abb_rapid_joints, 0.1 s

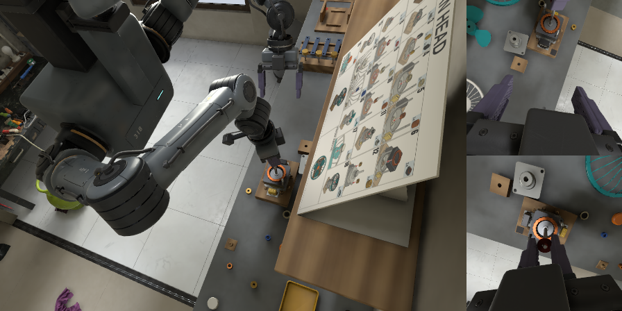R joints 118 12 -108 106 -67 16 154, 447 3 168, 12 7 -99, 50 -86 0, 22. L joints 128 65 -117 127 -57 25 80, 412 190 216, 9 -49 -87, -98 -17 0, 94. Torso joints 456. Base. Camera 631 -364 907, -34 40 -85, 91 36 -20
T_ROB_R: MoveAbsJ [117.9,12.3,-108.1,106.0,-67.3,16.0,154.1], vmax, fine, tool0;
T_ROB_R: g_MoveTo 22.2;
T_ROB_L: MoveAbsJ [128.1,65.1,-116.6,127.2,-56.5,25.4,80.4], vmax, fine, tool0;
T_ROB_L: g_MoveTo 93.6;
Set_torso [456.4];
Set_base [0.0,0.0,0.0];

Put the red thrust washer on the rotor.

T_ROB_R: MoveAbsJ [117.5,12.2,-108.4,105.7,-67.2,15.7,153.9], vmax, fine, tool0;
T_ROB_R: g_MoveTo 0.4;
